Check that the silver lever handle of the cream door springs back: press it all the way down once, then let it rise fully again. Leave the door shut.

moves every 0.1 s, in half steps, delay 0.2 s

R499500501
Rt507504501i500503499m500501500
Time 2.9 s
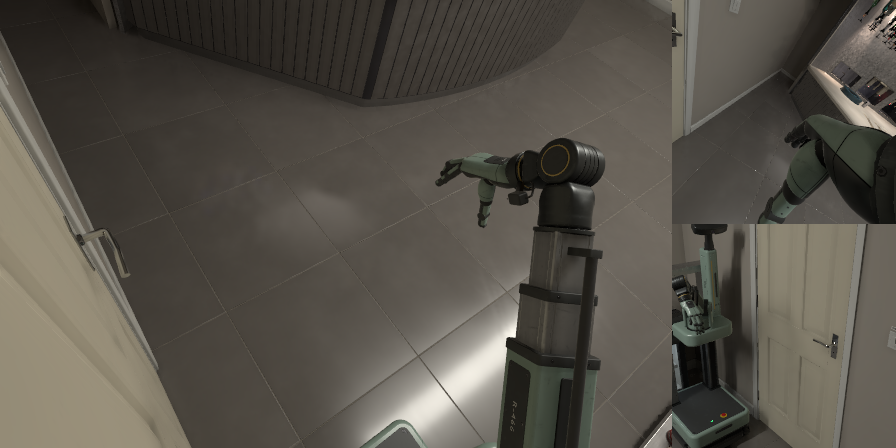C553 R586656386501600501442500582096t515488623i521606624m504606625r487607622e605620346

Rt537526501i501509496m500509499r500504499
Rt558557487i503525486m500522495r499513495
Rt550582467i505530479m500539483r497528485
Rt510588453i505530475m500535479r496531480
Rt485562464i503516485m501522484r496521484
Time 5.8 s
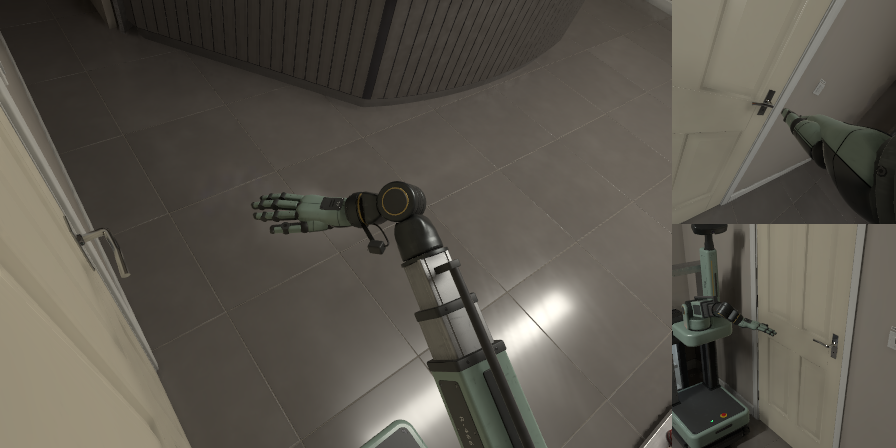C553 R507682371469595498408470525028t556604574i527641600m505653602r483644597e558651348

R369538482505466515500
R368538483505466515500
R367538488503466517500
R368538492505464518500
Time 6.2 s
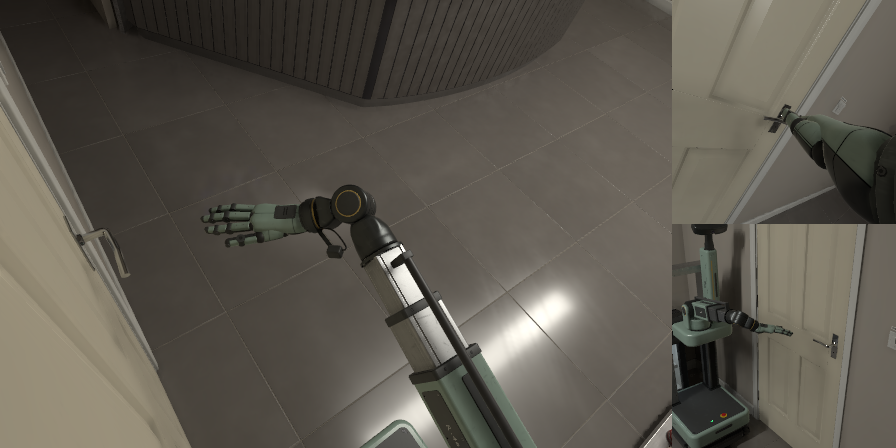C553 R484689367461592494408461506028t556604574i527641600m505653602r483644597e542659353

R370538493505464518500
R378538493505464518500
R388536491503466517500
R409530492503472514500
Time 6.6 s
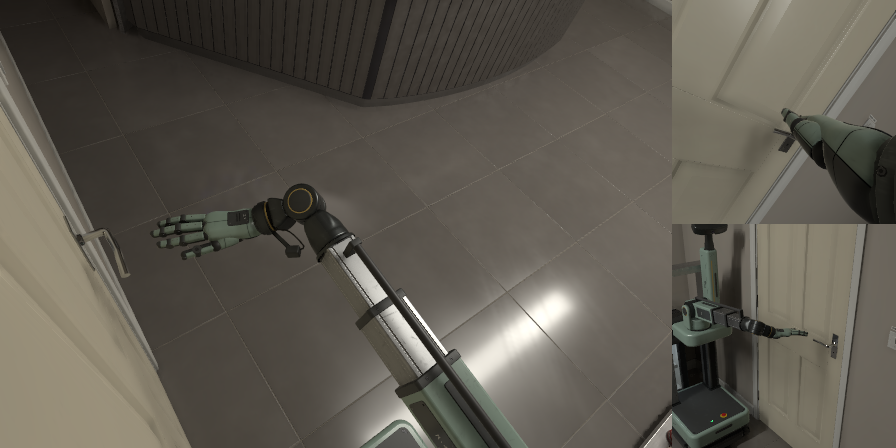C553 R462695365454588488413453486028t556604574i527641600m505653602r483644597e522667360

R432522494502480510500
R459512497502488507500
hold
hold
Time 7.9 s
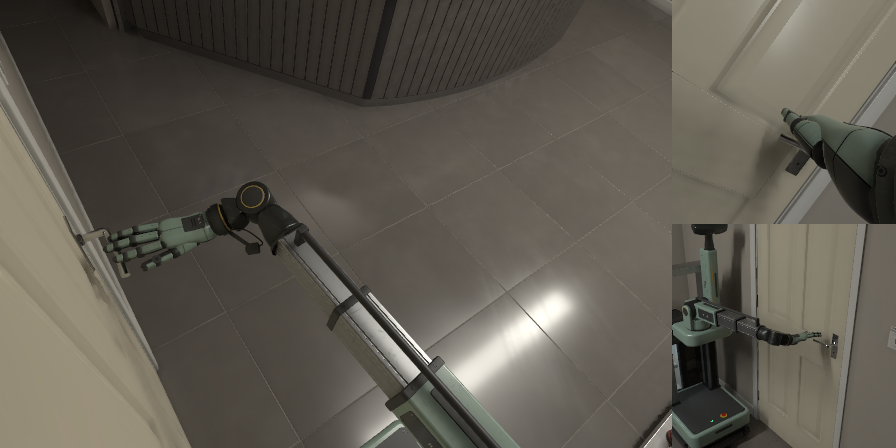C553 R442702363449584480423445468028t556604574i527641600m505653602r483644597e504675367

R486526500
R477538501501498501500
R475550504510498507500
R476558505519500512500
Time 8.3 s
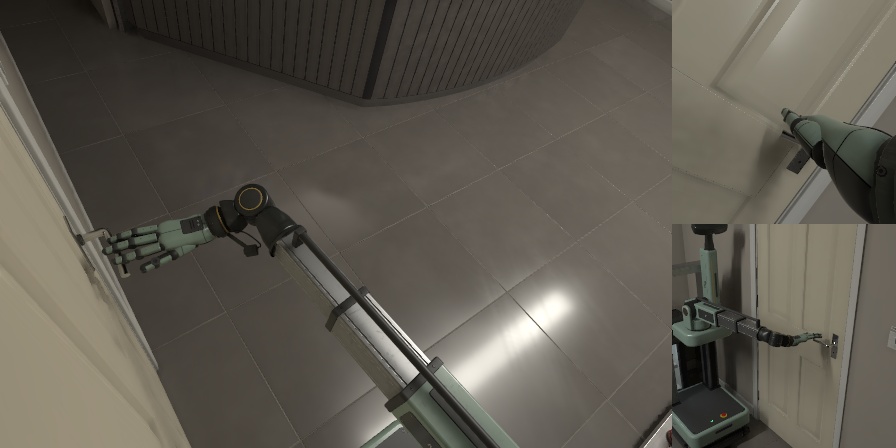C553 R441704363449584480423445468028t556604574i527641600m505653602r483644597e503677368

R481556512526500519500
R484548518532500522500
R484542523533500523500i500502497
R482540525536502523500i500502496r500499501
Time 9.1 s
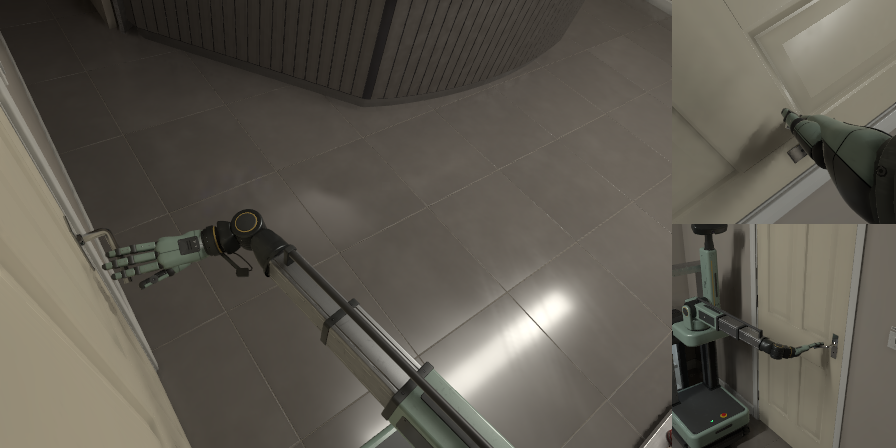C553 R433720369431573505436442450029t556604574i527642598m505653602r483645596e500694366

R478524529527500517500i500502495
R481518526525502515500r500497504
R485512519517502511500i500500498r500497504
R489510515512502505500i501500500
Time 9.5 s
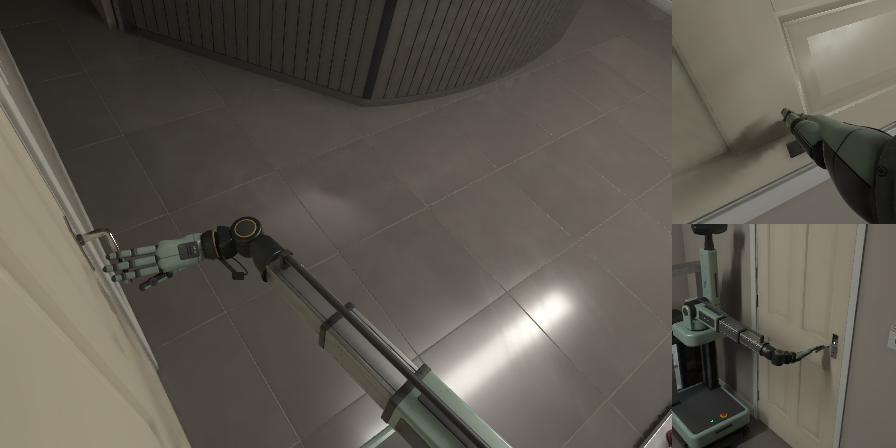C553 R429723374422561516444444439030t556604574i526644596m505653602r482648593e499702367

R493508510i500500502m499499501r501494507
Ri500499502r501494508
Rm500498503r502492510
Ri500498502r502491511
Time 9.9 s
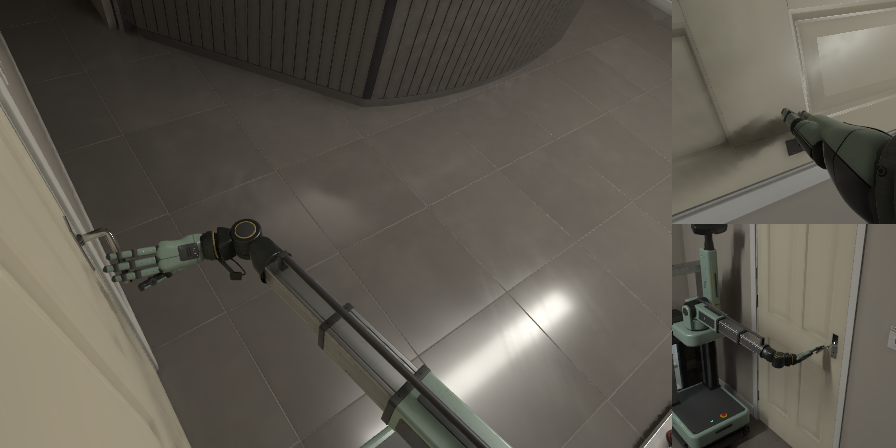C553 R428724376419555520446446435031t556604574i527645595m504655600r481649592e499704368

Ri500499502r502492510
Ri500498502m500497504r502491511
R497506503497502494500i500499502r503490511
R499504499494502492500
R503500491490502488500i500499501m500498502r503490511
R505494486482502484500i501500500r503490511
R509486478478502480500i500500499m500499501
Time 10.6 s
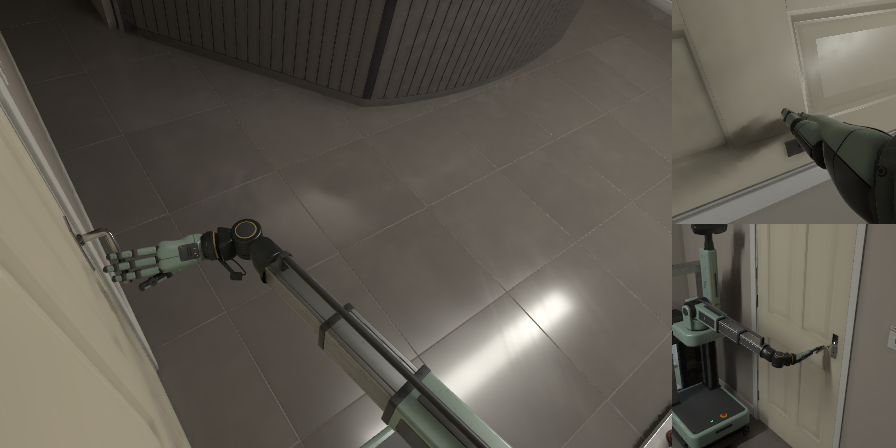C553 R428723375420556519446445436030t556604574i527644597m504654601r481646596e499704368

R510480474472502477500
R510476471471502476500m500500499
R512472473469500474500r502494506
R513472474468500476500m500501499
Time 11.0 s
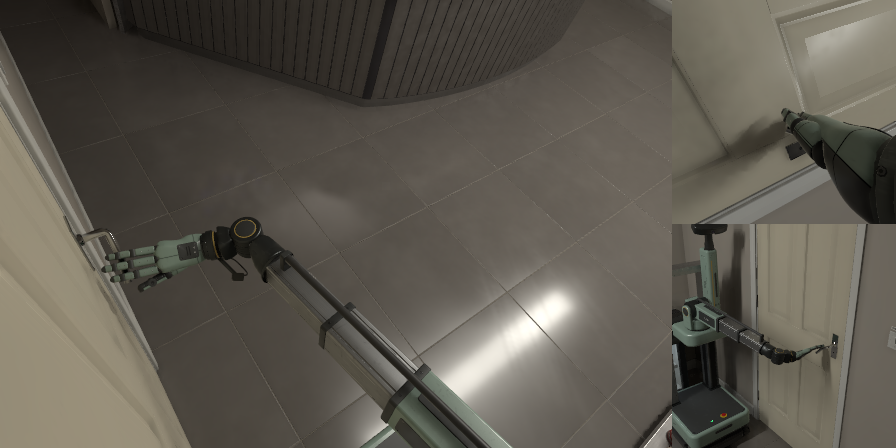C553 R430721371426566512440443444029t556604574i527643597m504653603r483641602e499698365

R513470477468500476500
R512470478468500476500r500497503
R511468480469500477500r500499501
R509466481469500477500
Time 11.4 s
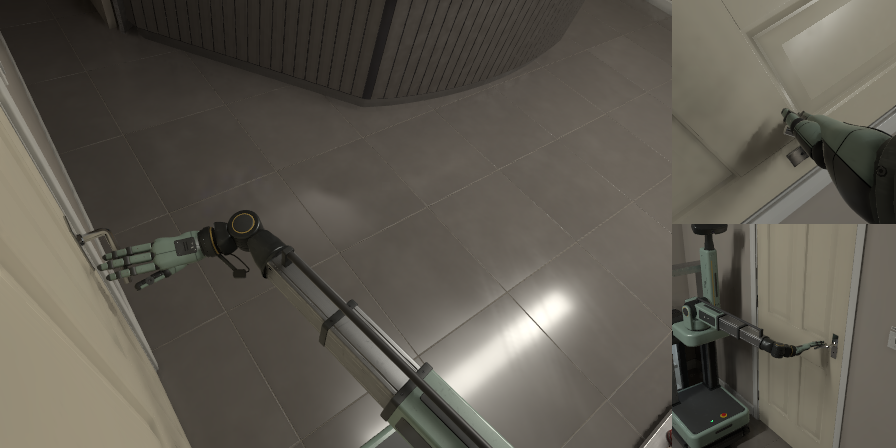C553 R432717366434575501434442453030t556604574i527643597m504654601r484639604e499692365

R511464483469500477500r500500499
R514448491472500480500r499501499
R526434502478500485500r499502498
R553434522r499502498
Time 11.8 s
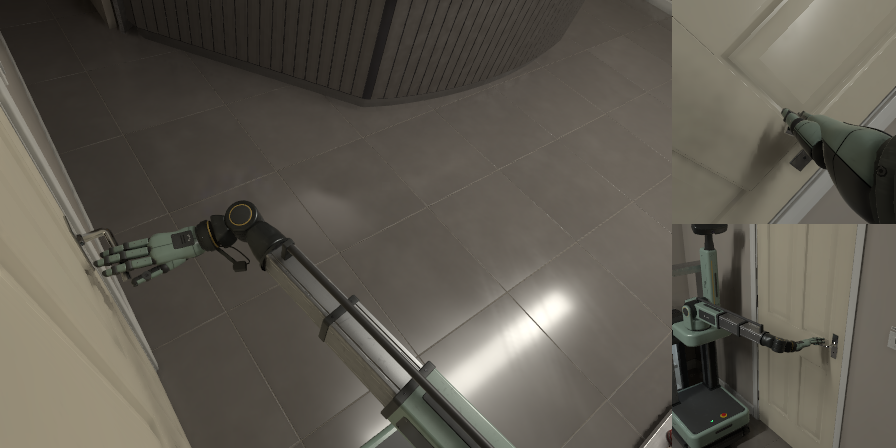C553 R435712363444582487426443463030t556604574i527643597m504654602r484639604e499685365

R579442538r499504495
R601458547
R605468546r500503497
R596478541
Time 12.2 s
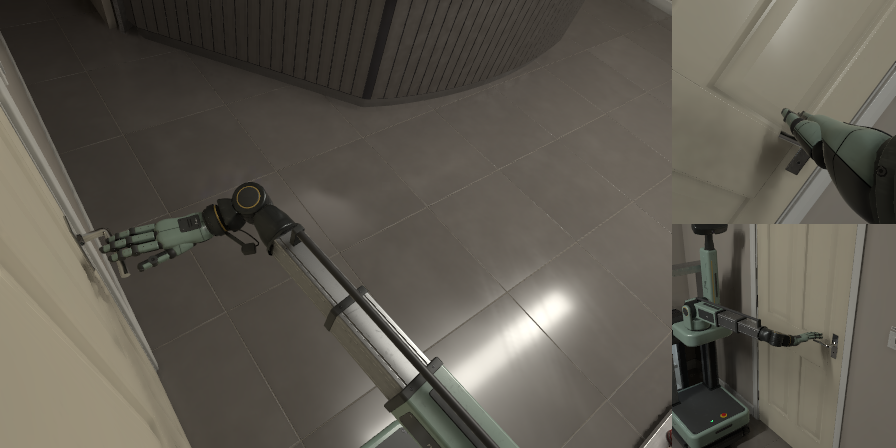C553 R442702364449584480423445468030t556604574i527643597m504654602r482642601e504676369

R580486534
R559492525
R540496516
R521496506
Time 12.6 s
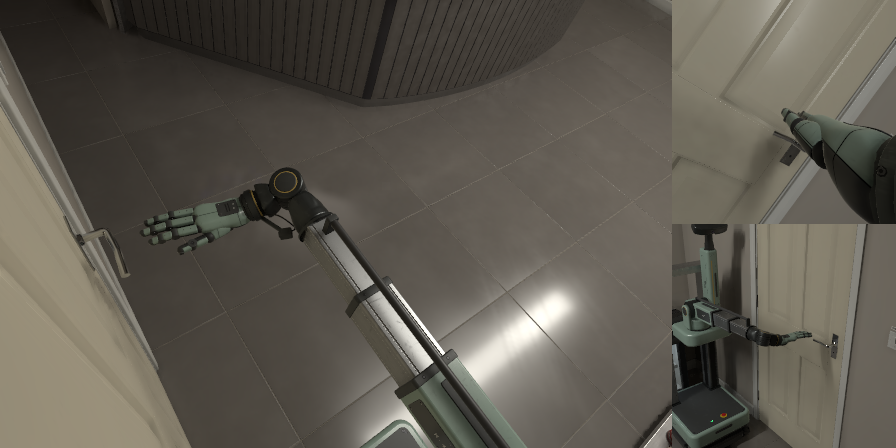C553 R458697371449583480423445468030t556604574i527643597m504654602r482645598e518672374

hold
hold
hold
hold
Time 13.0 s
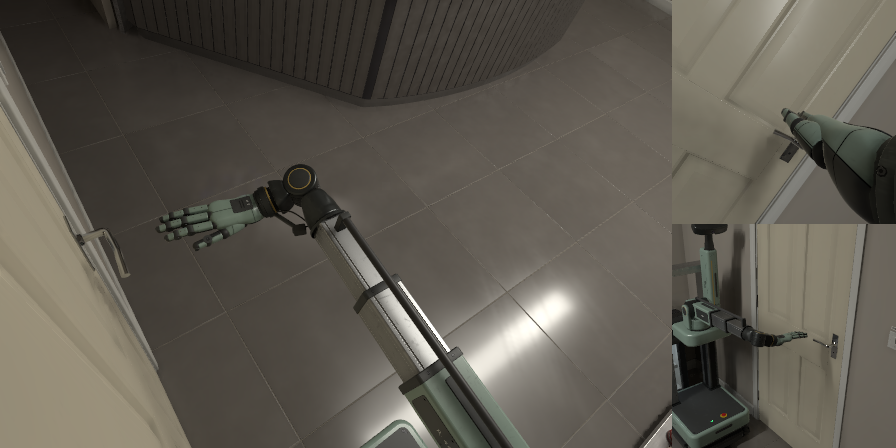C553 R464697373449584480423445468030t556604574i527643597m504654602r482645598e522672376

hold
hold
hold
R501500501
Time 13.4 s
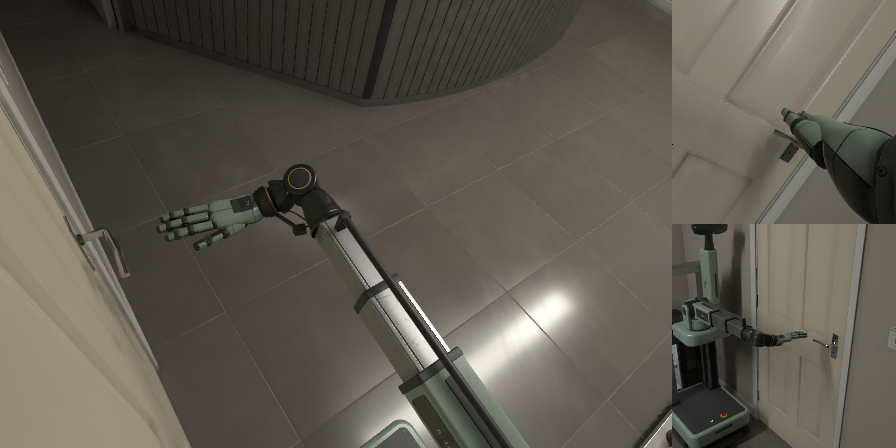C553 R464697373449584480423445468030t556604574i527643597m504654602r482645598e522671376

hold
hold
hold
hold
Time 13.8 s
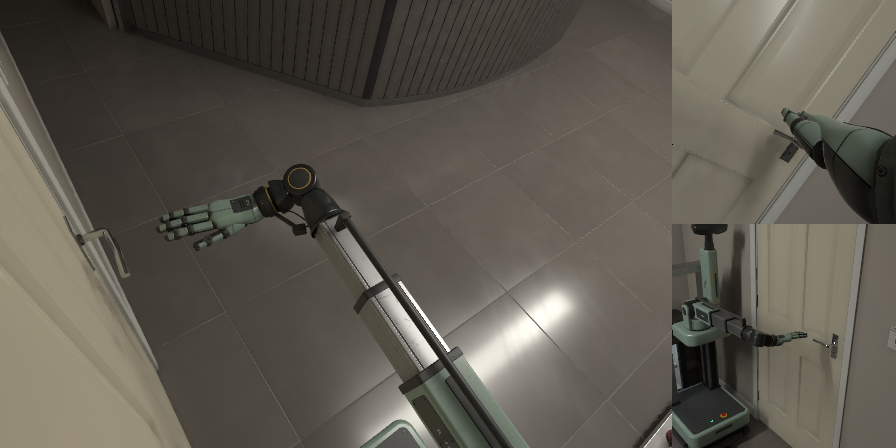C553 R464697373449584480423445468030t556604574i527643597m504654602r482645598e522671376

done
